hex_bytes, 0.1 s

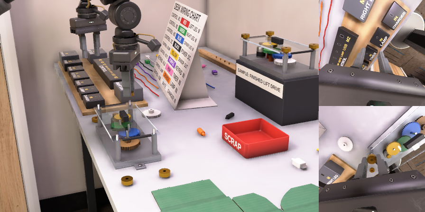R -96 362 1109, 0 100 0, -19 0 -98, 25. L -240 318 1390, 0 100 0, -81 0 -59, 35. Base. Camera 1272, -1 35 94, 100 3 0

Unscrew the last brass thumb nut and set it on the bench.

7E37DC801800800872CDE800800800800800800AE8800800800
